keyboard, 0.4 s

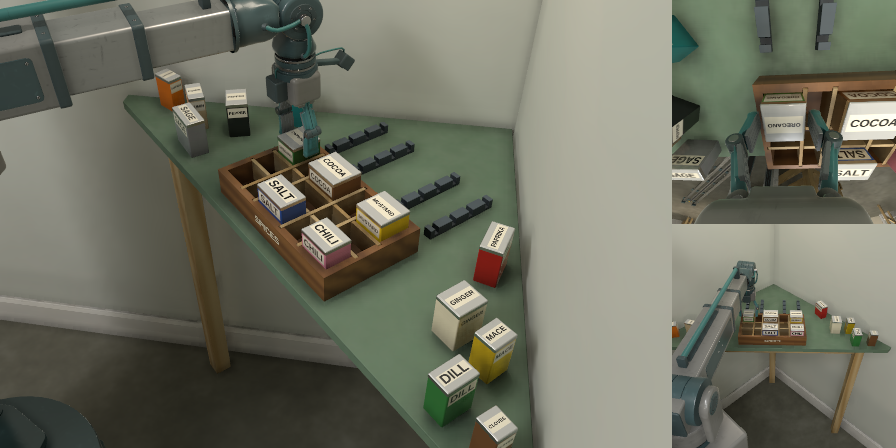R -62 633 932, 0 100 0, 59 0 -81, 61. Camera 711, 0 66 75, 100 0 0

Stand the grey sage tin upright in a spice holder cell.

> r21
